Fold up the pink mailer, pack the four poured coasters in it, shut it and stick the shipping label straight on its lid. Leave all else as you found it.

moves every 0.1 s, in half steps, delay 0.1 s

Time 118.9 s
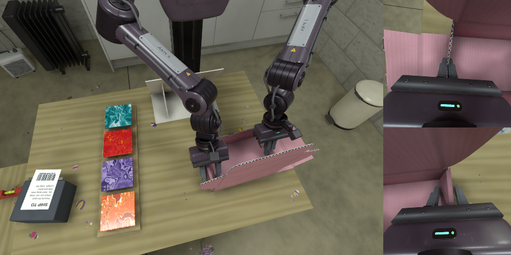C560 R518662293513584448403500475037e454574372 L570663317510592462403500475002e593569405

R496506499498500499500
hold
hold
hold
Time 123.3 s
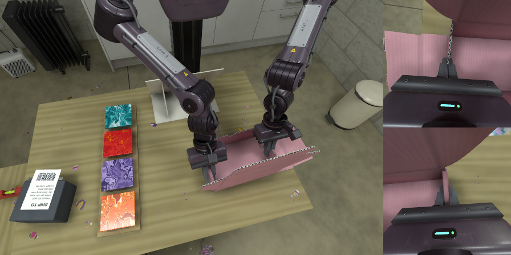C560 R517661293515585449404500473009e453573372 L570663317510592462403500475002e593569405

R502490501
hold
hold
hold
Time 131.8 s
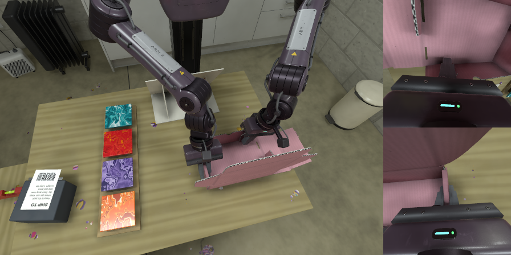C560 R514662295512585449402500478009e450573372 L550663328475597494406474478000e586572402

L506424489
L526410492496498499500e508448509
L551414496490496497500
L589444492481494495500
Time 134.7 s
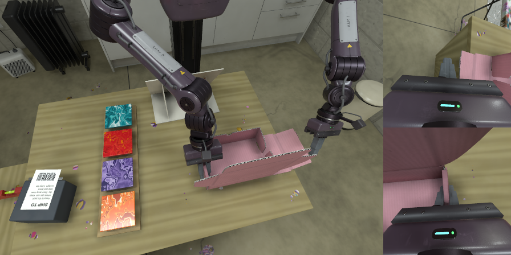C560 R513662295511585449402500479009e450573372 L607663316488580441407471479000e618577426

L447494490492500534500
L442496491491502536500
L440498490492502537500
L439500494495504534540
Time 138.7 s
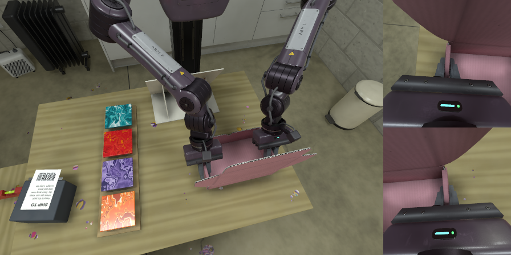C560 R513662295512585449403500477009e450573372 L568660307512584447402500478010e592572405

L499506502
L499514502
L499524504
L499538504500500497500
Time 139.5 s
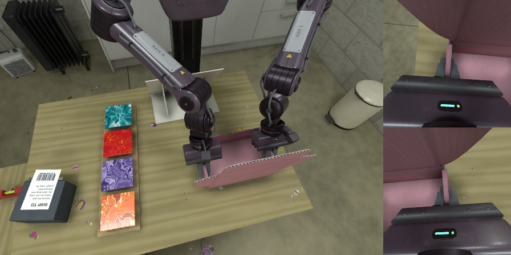C560 R513662296511586450402500479009e451574372 L568662307512585449402501478010e590574404

L503546502
L503542500491500496500
L503540500
L506538499488500489500
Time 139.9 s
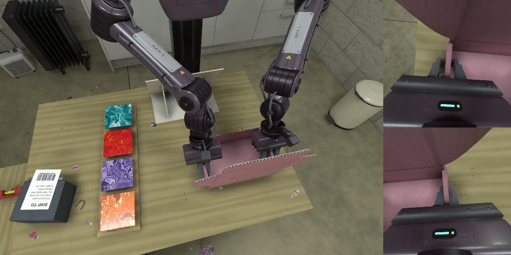C560 R513662296511586450402500479009e451574372 L568663307512587452402501478030e588574403

L510538500490500480500
L510536500490502480500
hold
hold
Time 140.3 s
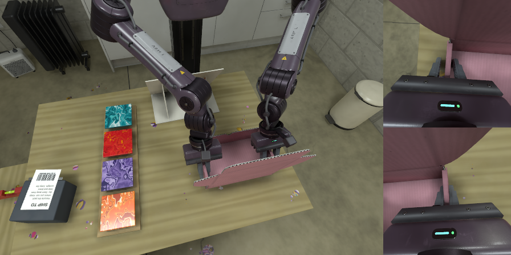C560 R513662296511586450402500479009e451574372 L569663308518587454403509479030e585574402

hold
hold
hold
R501502498500500500500
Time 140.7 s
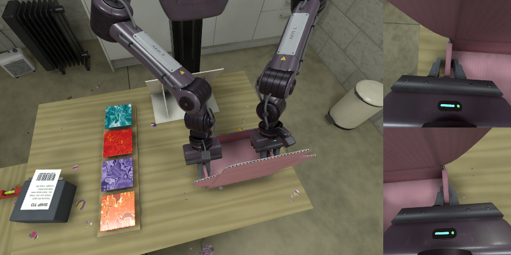C560 R513662296511586450402500479009e451574372 L569663308519587453403509479030e585574402

hold
hold
hold
R501502498500500500500
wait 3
R501502498500500500531 L503530500488500496510
L496496499485500506500
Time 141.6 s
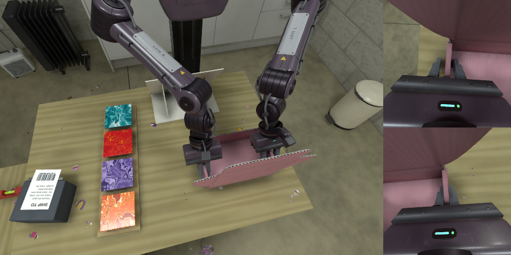C560 R513662296511586451402500479009e451574372 L569663308519587453403509479030e585574402

L492460501482500514500
L492438511484500511500
R500498507497500500500 L490434523
R500480507490500500500 L491444528
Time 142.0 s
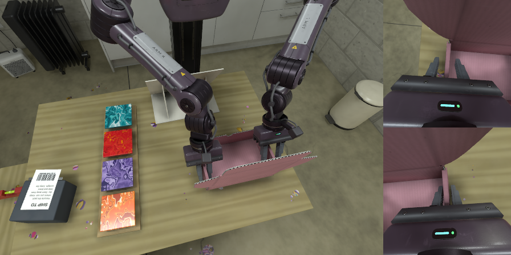C560 R513662295511586451402500479033e450573372 L567653310512585448402500478040e595568407

R498464509488502499500 L494446531496500499460
R496450515 L502430540494500498500
R493450525 L519414547491500498500
R494448531 L545422557491500498500e558462556
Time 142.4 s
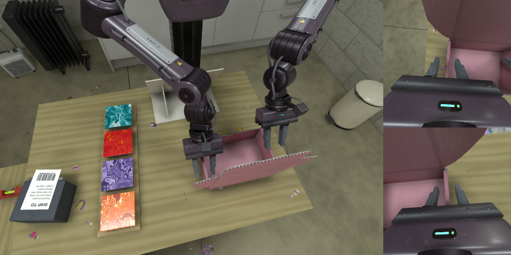C560 R512653298511584446402500480040e445568373 L569637318513582444402500478024e604560414

R488448529500500500540 L570442563491500498500e567472571
R459446517497500500540 L583452563490500497500
R429448501493502500540 L581460559492500497500
R408468475491502498540 L547476538497500498500
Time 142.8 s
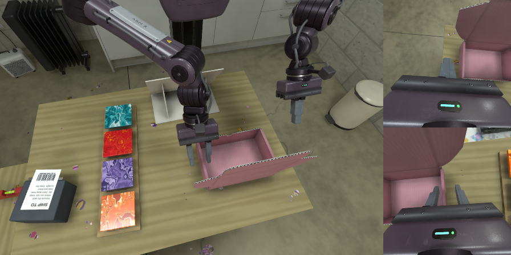C560 R506642302511582444402499480042e438562374 L584627330514577438402500478000e617555428

R400494454491502498540 L512492511498500499500
R399510441491502498540e448510516
R403514439490502497532e455510516
R405508443490502497500
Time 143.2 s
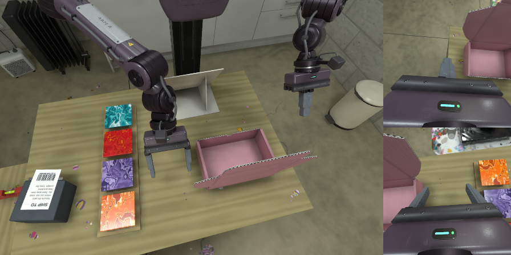C560 R482642289511577438402499482107e420562379 L587625332514577437402500478000e621556435

R404506447490502497500
R406506446490502497500
R404508444491502498500
R402508443491502498500 L499500502
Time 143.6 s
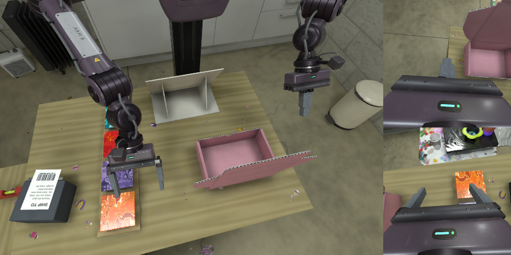C560 R461643277511573432401500483110e412566383 L587625333514577437402500478000e621556435

R409508448490502497500
R445502470493500500500
R484498495
R502496504
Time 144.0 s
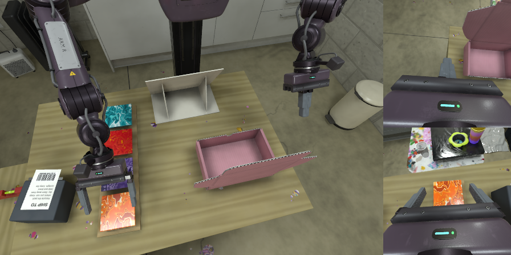C560 R448645269512570429401500483110e410569384 L587625333514577437402501478000e621556435

hold
hold
hold
R500500503 L502498504
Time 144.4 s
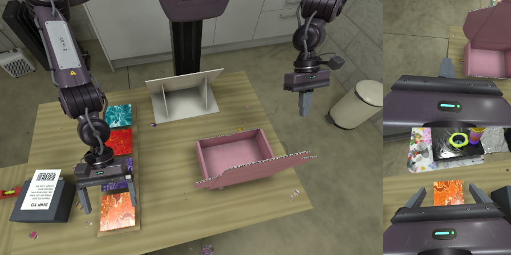C560 R448645270511569429401499484110e410569384 L587625333514577437402500478000e621556435

R502500504 L505498504
hold
hold
L500500503
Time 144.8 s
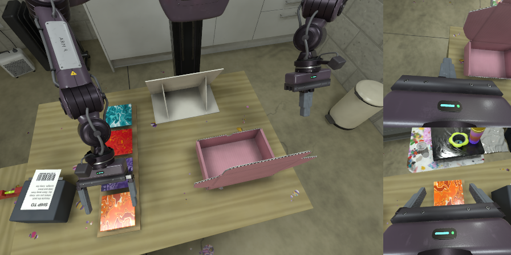C560 R448645270511569429401499484110e410569384 L588625333514577437402500478000e622556435

hold
R500516500e516502492
R498546499500502500500
R498554499
R500538500
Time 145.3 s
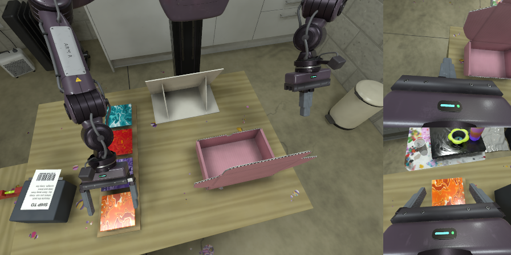C560 R448652269511570429401499484110e412570382 L588625333514577437402500478000e622556435

R500520503
R499516504
R499512504
hold
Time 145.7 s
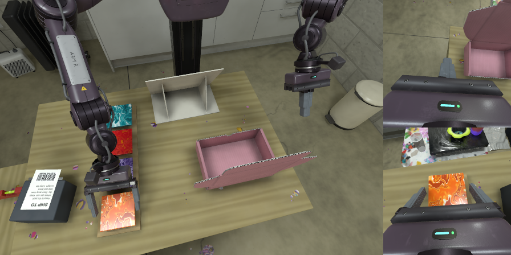C560 R448657269511570429401499484110e413574381 L588625333514577437402500478000e622556435

R502500501
R500498503498500499475
hold
hold
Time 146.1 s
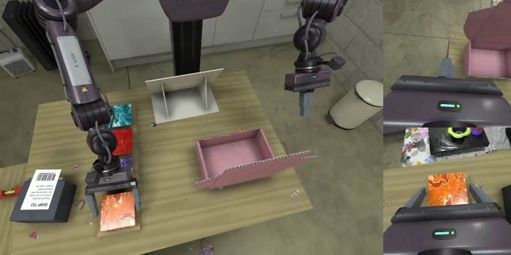C560 R448658269511569429401500485110e413575382 L588625333514577437402500478000e622556435

hold
hold
hold
R500496503
R500484503
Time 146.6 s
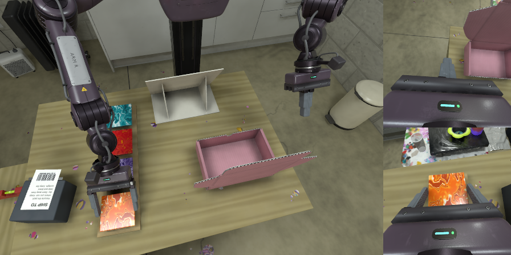C560 R448658269511569429401500484097e413575382 L588625333514577437402500478000e622556435

R501468508
R495462536
R485468569
R483480585
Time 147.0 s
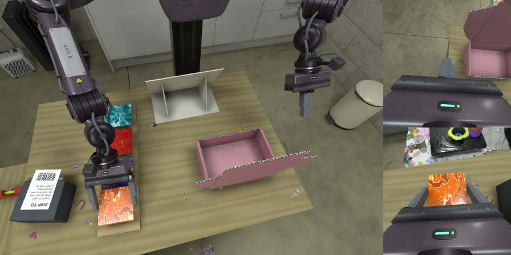C560 R446651277511569428401500485097e405570387 L588625333514577437402500478000e622556435

R483494588
R483508585e446512552
R486518577
R492520547
